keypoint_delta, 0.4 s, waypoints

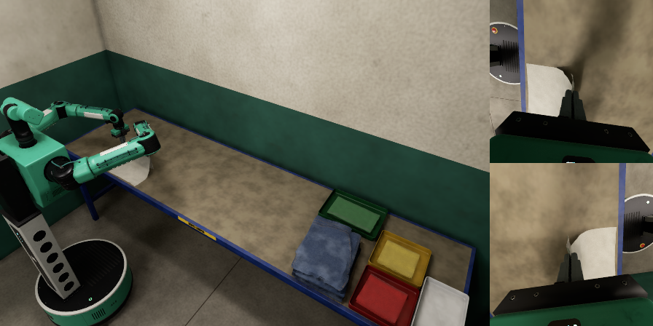R -622 1316 1715, 0 100 1, -57 1 -82, 2. L -811 1318 1845, 0 100 0, 57 0 82, 2. Base. Camera 1470, 0 63 78, 100 0 0

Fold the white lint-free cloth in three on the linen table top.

R499501499503500503498500496 L499500498503501505498501498 B500500500
